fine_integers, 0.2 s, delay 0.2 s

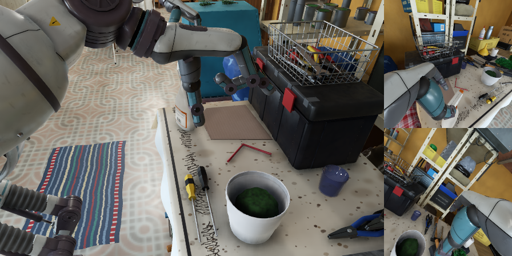R 698 -427 407, 40 -8 -91, 91 -2 41, 76, tips 21 -8 153, 22 122 155, 9 54 93. L 697 123 316, -17 -52 -84, -97 23 5, 30, tips 21 -23 153, 22 -92 154, 9 -54 93. Camera 557 -824 648, 14 80 -58, 99 -17 0
69781,-42674,40749,19926,19297,3431,7587,2130,-812,15344,2161,12199,15512,855,5431,9251,69692,12350,31595,16446,-20486,4324,2966,2127,-2315,15319,2166,-9227,15425,884,-5415,9253

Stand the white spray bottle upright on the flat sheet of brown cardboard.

69815,-42725,40719,19934,19282,3411,7584,2144,-792,15345,2156,12360,15508,857,5433,9214,68364,12865,30390,19964,-17407,6554,2751,2119,-2301,15320,2179,-9124,15527,884,-5426,9221
